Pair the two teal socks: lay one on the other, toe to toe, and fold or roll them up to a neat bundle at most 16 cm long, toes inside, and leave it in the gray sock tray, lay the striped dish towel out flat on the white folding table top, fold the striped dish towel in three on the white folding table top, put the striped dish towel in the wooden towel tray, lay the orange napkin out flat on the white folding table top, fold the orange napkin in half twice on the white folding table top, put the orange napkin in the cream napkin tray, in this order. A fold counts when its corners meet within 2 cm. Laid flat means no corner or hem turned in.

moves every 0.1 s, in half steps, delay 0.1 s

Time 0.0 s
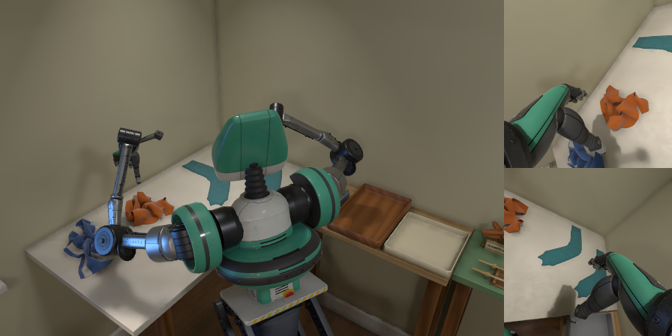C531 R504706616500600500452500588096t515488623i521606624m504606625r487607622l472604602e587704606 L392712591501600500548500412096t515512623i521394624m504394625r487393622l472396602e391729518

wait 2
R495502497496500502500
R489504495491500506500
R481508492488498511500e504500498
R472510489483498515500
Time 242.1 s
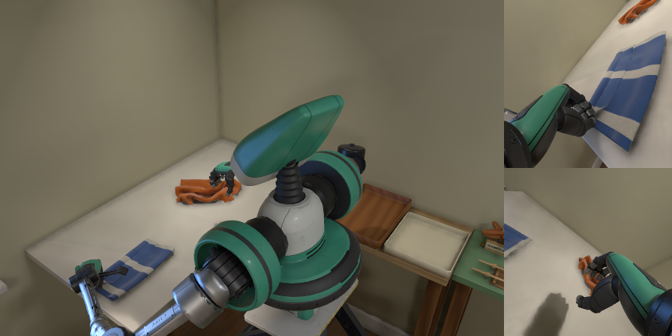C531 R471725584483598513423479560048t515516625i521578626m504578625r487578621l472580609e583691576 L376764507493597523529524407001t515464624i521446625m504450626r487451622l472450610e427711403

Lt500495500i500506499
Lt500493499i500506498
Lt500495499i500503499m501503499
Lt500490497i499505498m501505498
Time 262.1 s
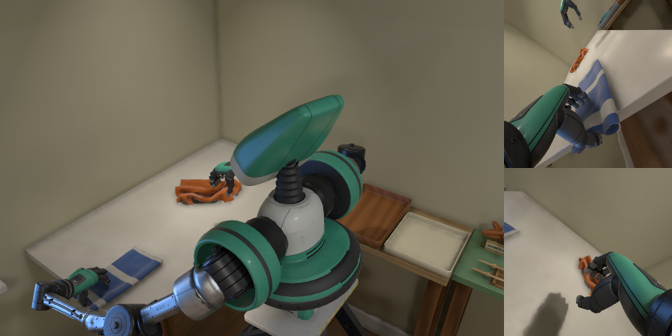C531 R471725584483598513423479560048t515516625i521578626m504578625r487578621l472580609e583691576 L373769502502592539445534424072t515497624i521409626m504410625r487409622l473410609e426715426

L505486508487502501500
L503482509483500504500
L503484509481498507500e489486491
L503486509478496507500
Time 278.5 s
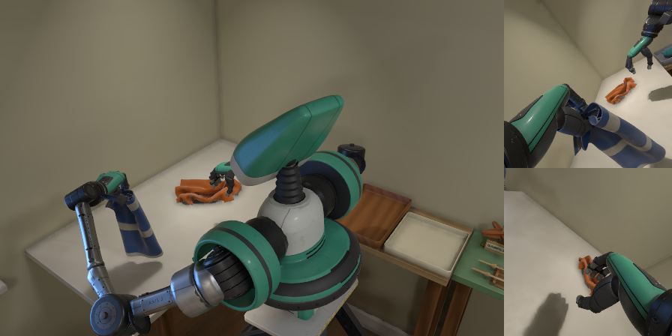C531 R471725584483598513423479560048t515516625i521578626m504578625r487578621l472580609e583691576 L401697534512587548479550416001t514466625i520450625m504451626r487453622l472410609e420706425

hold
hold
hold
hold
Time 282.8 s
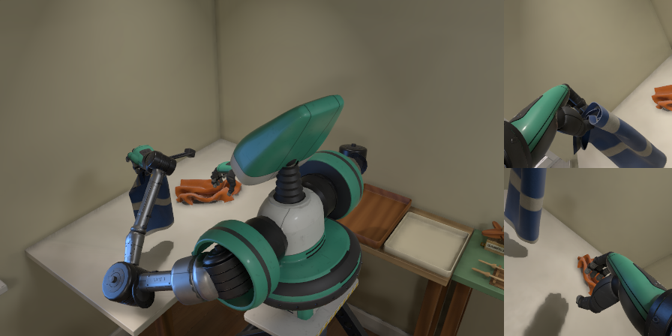C531 R473725585484598514424479561048t515516625i521578626m504578625r487578621l472580609e585691576 L415685554474587542548550428001t514466625i520450625m504451626r487453622l472410609e422703447

B499491464
B499489457
B498488449
B498487442
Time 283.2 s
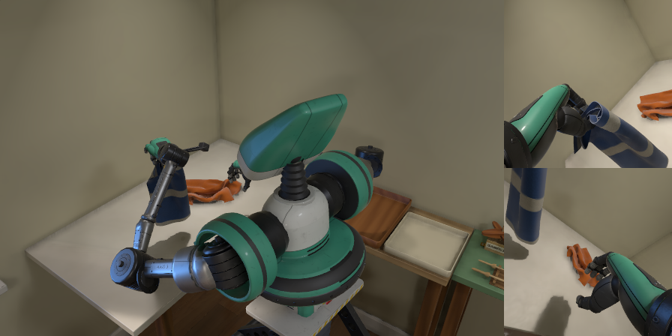C531 R492725594486598516432479570048t515516625i521578626m504578625r487578621l472580609e605691569 L430685571479587545538550422001t514466625i520450625m504451626r487453622l472410609e425703466

B498485437
B498484432
B497483427
B497482423
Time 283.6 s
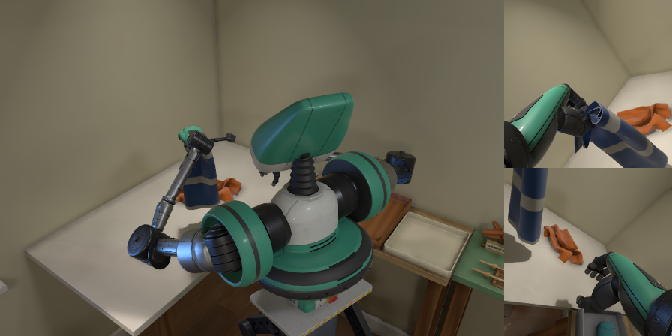C531 R519725602488598518445479581048t515516625i521578626m504578625r487578621l472580609e624691560 L454685589487587548524550417001t514466625i520450625m504451626r487453622l472410609e430703485

B497481421
B497480419
B497480417
B497480417
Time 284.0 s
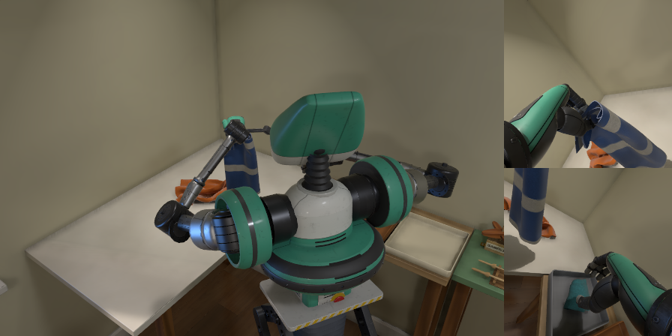C531 R564725605493598520468479592048t515516625i521578626m504578625r487578621l472580609e656691533 L498685610501587550501550413001t514466625i520450625m504451626r487453622l472410609e449703519

L501498498502500501500 B496480417
L499498497 B496481419
B497481421
B497482424
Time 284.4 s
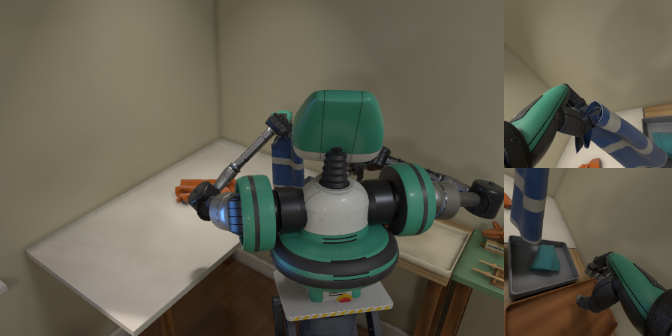C531 R605725597498598521492479597048t515516625i521578626m504578625r487578621l472580609e677691505 L542685618512586549480550416001t514466625i520450625m504451626r487453622l472410609e472703541

B497483427
B498484432
B498485437
B498486443
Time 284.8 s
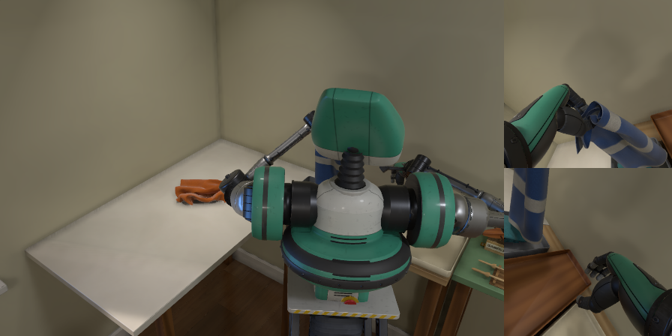C531 R634725584503598521511479597048t515516625i521578626m504578625r487578621l472580609e686691484 L576685616521586545464550421001t515466625i520450625m504451626r487453622l472410609e490703553

B498488449
B499490456
B499491464
B499493472
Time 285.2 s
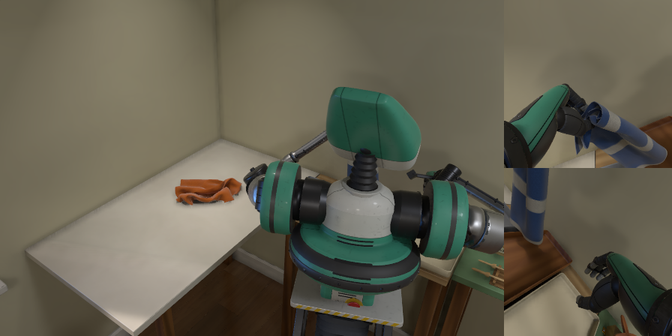C531 R658725568506598521527479594048t515516625i521578626m504578625r487578621l472580609e692691459 L606685610529586541451550429001t515466625i520450625m504451626r487453622l472410609e511703562

B499495480
B500497488
hold
hold
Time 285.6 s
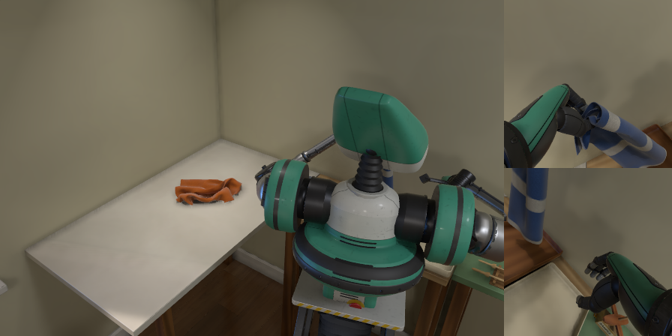C531 R664725562507598520532479592048t515516625i521578626m504578625r487578621l472580609e692691453 L615685606531586540447550431000t515466625i520450625m504451626r487453622l472410609e516703564

hold
hold
hold
hold
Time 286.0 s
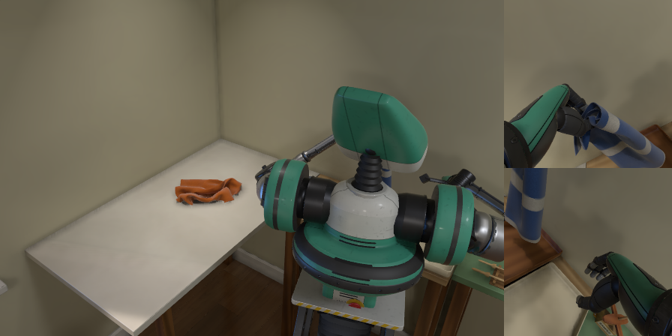C531 R664725562507598520532479592048t515516625i521578626m504578625r487578621l472580609e692691453 L615685607531586540448550431000t515466625i520450625m504451626r487453622l472410609e516703564

hold
hold
hold
hold
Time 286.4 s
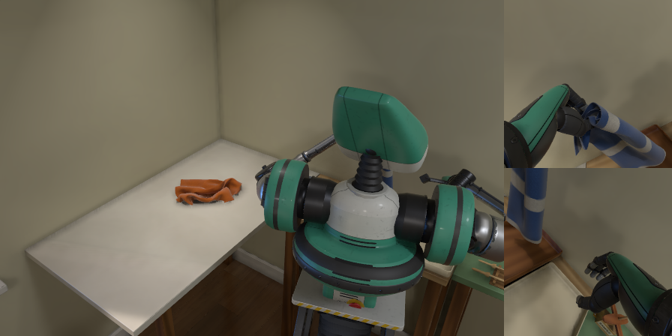C531 R664725562507598520532479592048t515516625i521578626m504578625r487578621l472580609e692691454 L615685607531586540448550431000t515466625i520450625m504451626r487453622l472410609e516703564

hold
hold
hold
hold
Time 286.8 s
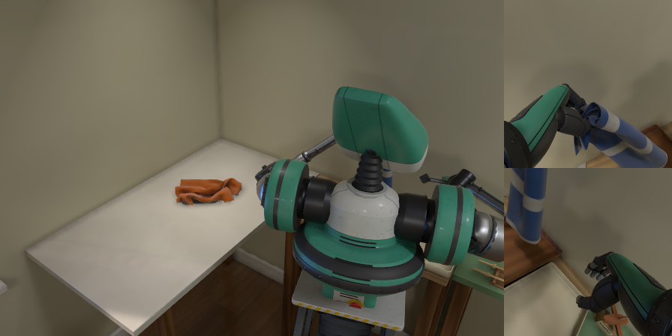C531 R664725562507598520532479592048t515516625i521578626m504578625r487578621l472580609e692691454 L615685607531586540448550431000t515466625i520450625m504451626r487453622l472410609e516703564

hold
hold
hold
hold
L506500509
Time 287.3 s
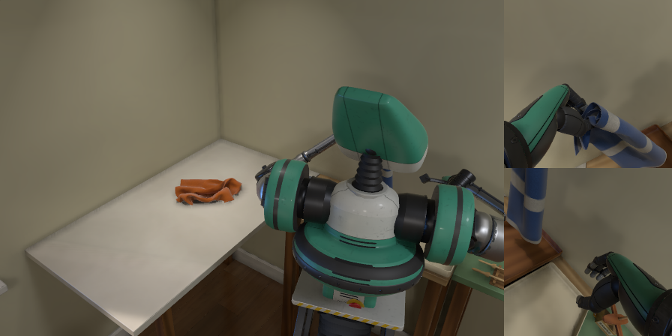C531 R664725562507598520532479592048t515516625i521578626m504578625r487578621l472580609e692691454 L615685607531586540448550431000t515466625i520450625m504451626r487453622l472410609e516703564

L514500516
L521502523
L525504528
L524508530
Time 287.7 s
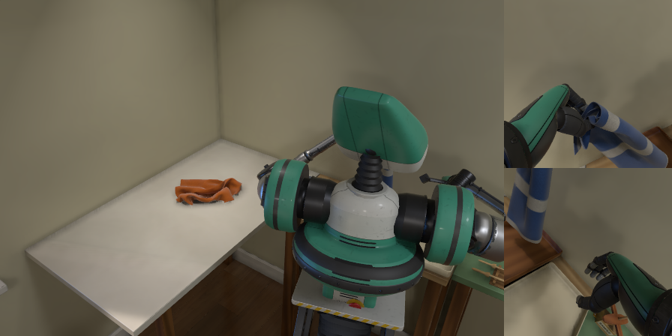C531 R664725562507598520532479592048t515516625i521578626m504578625r487578621l472580609e692691454 L618685610531587539447550431001t515466625i520450625m504451626r487453622l472410609e519702564

L523508527500502500500
L520510525
L519512522
L519518522
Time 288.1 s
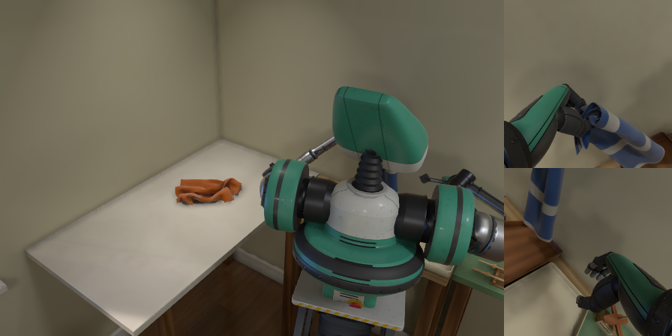C531 R664725562507598520532479592048t515516625i521578626m504578625r487578621l472580609e692691454 L623687616531587539447550432000t515466625i520450625m504451626r487453622l472410609e523701565

L516522523
L514528519
L511532512
L502534504
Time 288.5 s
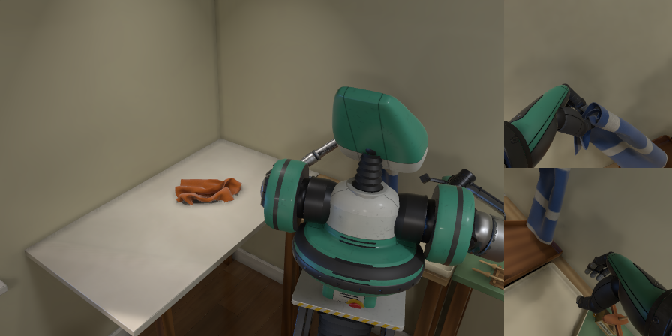C531 R664725562507598520532479592048t515516625i521578626m504578625r487578621l472580609e692691454 L626692621531587539447550432000t515466625i520450625m504451626r487453622l472410609e526702564

L496532495
L489530488
L488530482
L484526480501500498500
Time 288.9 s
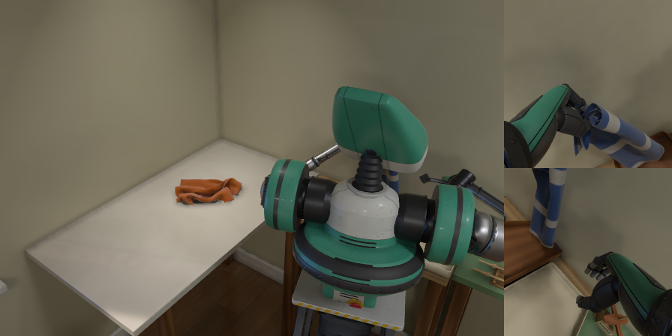C531 R664725562507598520532479592048t515516625i521578626m504578625r487578621l472580609e692691454 L626700620531587539447550432000t515466625i520450625m504451626r487453622l472410609e524706562

L482522476e471516493
L481520474
L481520474
L481522474500500500500
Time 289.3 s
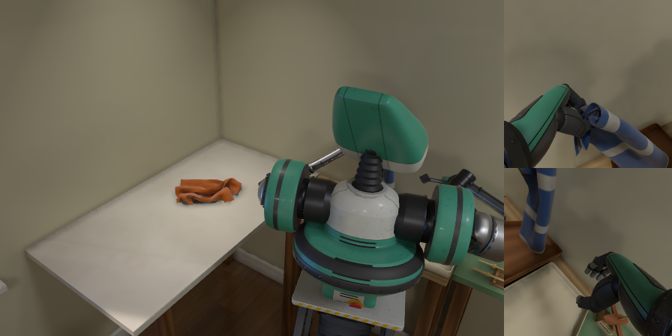C531 R664725562507598520532479592048t515516625i521578626m504578625r487578621l472580609e692691454 L622705615532586540447551432000t515466625i520450626m504451626r487453622l472410609e518710560

L480522475503500499500
L482524476
L484526477
L485526479
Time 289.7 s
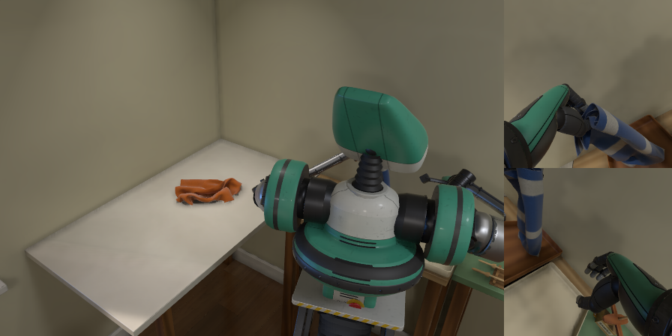C531 R664725562507598520532479592048t515516625i521578626m504578625r487578621l472580609e692691454 L618711609532585541448552433000t515466625i520450626m504451626r487453622l472410609e512715557

L486528481
L487528480501500498500
L487526480
L486526484
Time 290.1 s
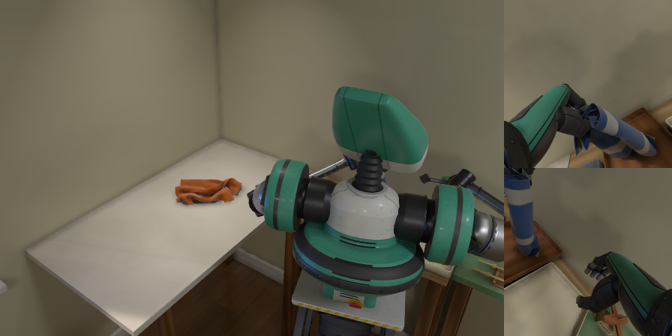C531 R664725562507598520532479592048t515516625i521578626m504578625r487578621l472580609e692691454 L615716605533585541448553433000t515466625i520450626m504451626r487453622l472410609e508718554

L490524486
L493520488
L494512491
L496508495
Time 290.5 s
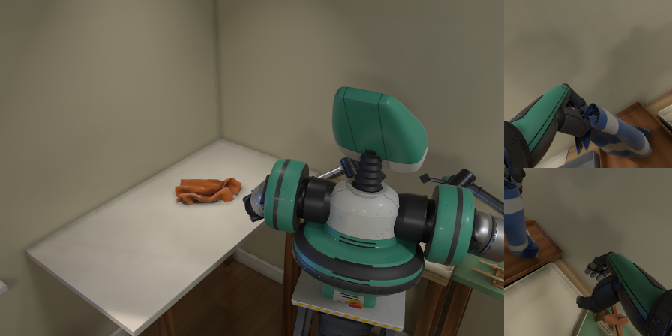C531 R664725562507598520532479592048t515516625i521578626m504578625r487578621l472580609e692691454 L613721602533585541448553433000t515466625i520450626m504451626r487453622l472410609e505721551

hold
hold
hold
hold
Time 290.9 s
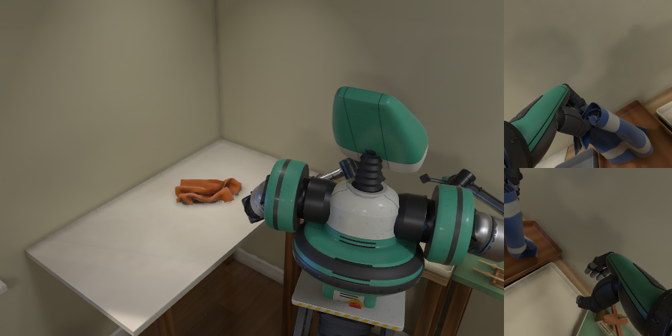C531 R664725562507598520532479592048t515516625i521578626m504578625r487578621l472580609e692691454 L613722602533585541448553433000t515466625i520450626m504451626r487453622l472410609e504721551

hold
hold
hold
L494500491
L486502481501500498500
